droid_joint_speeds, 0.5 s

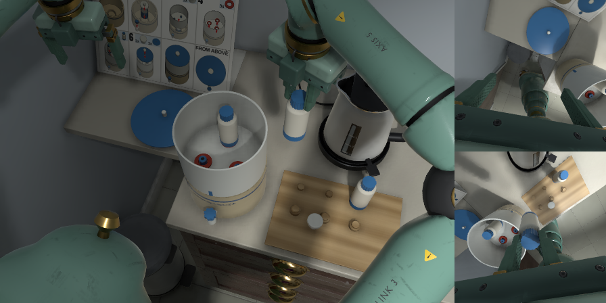R joints 143 32 -116 80 -95 122 -146, 483 -214 381, 0 0 -100, -55 -83 0, 29. L joints 123 22 -97 58 160 -135 88, 560 189 353, 0 0 -100, 0 -100 0, 110. Torso joints 357. Camera 60 -184 919, 49 12 -86, 14 -99 -6

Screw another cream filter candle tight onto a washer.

[-0.11, -0.46, 0.21, -0.19, 0.11, -0.05, -0.05, 1.00, 0.00, 0.00, 0.00, 0.01, 0.00, 0.00, 0.00, 0.00, 0.000]
